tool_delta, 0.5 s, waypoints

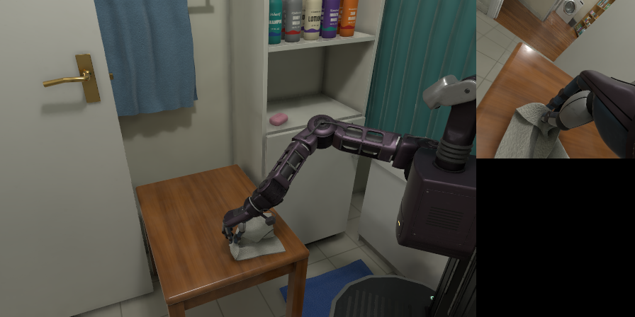R -32 733 793, -13 99 0, -99 -13 -9, 2, tips 16 27 105, 18 42 106, 3 41 105, -10 38 102, -23 40 92. Camera 1299, -1 49 87, 100 2 0

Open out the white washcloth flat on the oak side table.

R513536541499504476498t498517494i499492497m500497498r500501500l500500500
